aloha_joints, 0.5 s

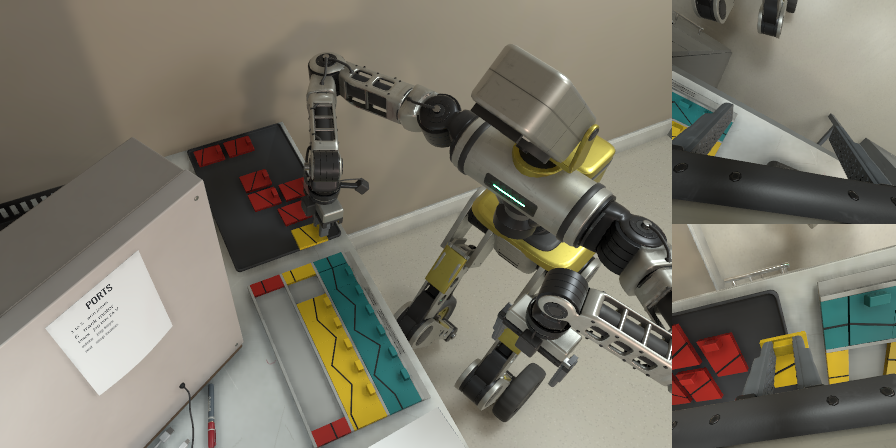R joints 62 82 -64 133 82 -92 69, 312 -318 65, 3 -6 -100, 33 94 -4, 21. L joints 102 60 -76 130 -70 104 -106, 309 209 197, 0 0 -100, 0 100 0, 110. Torso joints 297. Base. Camera 872 309 1176, -42 -44 -80, -72 69 1
[1.775, 1.044, -1.331, 2.270, -1.218, 1.815, -1.858, 1.00, 1.080, 1.432, -1.124, 2.321, 1.437, -1.611, 1.209, 0.19, 0.297, 0.000, 0.000, 0.000]

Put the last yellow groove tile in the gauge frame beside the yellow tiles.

[1.771, 1.045, -1.333, 2.273, -1.222, 1.812, -1.858, 1.00, 1.208, 0.992, -1.222, 2.115, 1.288, -1.810, 1.391, 0.00, 0.299, 0.000, 0.000, 0.000]
